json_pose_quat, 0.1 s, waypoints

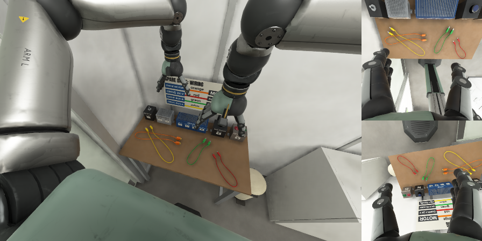R 413 -9 481, 0 0 -100, 0 100 0, 126, tips 0 -75 145, 23 74 147, 0 74 147, -23 74 147. L 585 234 460, 0 0 -100, 0 -100 0, 126, tips 0 76 145, 23 -74 147, 0 -74 147, -23 -74 147. Base. Camera 128 26 814, 61 23 -76, 35 -94 0
{"right": {"position": [0.413, -0.009, 0.481], "rotation": [0.002, 0.000, -1.000, -0.001], "gripper": 0.126, "thumb": [0.000, -0.075, 0.145], "index": [0.023, 0.074, 0.147], "middle": [0.000, 0.074, 0.147], "ring": [-0.023, 0.074, 0.147]}, "left": {"position": [0.585, 0.234, 0.460], "rotation": [0.001, -1.000, 0.000, 0.002], "gripper": 0.126, "thumb": [0.000, 0.076, 0.145], "index": [0.023, -0.074, 0.147], "middle": [0.000, -0.074, 0.147], "ring": [-0.023, -0.074, 0.147]}, "base": [0.000, 0.000, 0.000]}

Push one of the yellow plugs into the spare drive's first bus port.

{"right": {"position": [0.412, -0.008, 0.483], "rotation": [0.000, 0.000, -1.000, 0.000]}, "left": {"position": [0.584, 0.235, 0.461], "rotation": [0.000, -1.000, 0.000, 0.001]}, "base": [0.056, -0.042, 0.149]}
